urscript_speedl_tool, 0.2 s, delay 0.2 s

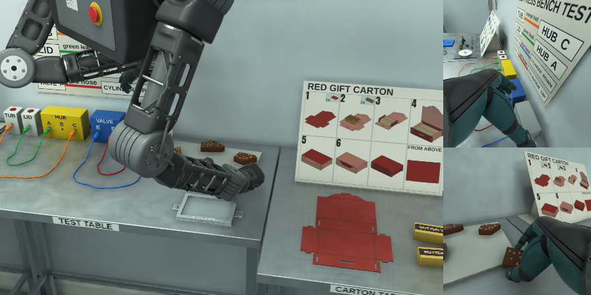R 56 894 1334, -16 80 58, 81 -23 54, 26, tips 15 18 125, 15 74 126, 6 44 75, -10 41 66. L -227 667 1543, 25 78 57, 96 -13 -24, 96, tips 15 12 123, 21 -106 124, 4 -106 125, -13 -107 122. Base. Camera 920, 0 50 87, 100 0 0

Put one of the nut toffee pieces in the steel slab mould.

speedl(in_tool([0.011, 0.004, -0.016, 0.00, 0.00, 0.00]), a=5) # right
rq_move(236) # right
set_thumb([0.000, 0.016, 0.000]) # right
set_index([0.005, -0.016, 0.000]) # right
set_middle([0.000, 0.000, -0.005]) # right
set_ring([0.000, 0.000, -0.005]) # right
speedl(in_tool([0.000, 0.000, 0.000, 0.00, 0.00, 0.00]), a=5) # left
rq_move(0) # left
set_thumb([0.000, 0.000, 0.000]) # left
set_index([0.000, 0.000, 0.000]) # left
set_middle([0.000, 0.000, 0.000]) # left
set_ring([0.000, 0.000, 0.000]) # left
set_base([0.000, 0.000, 0.00])
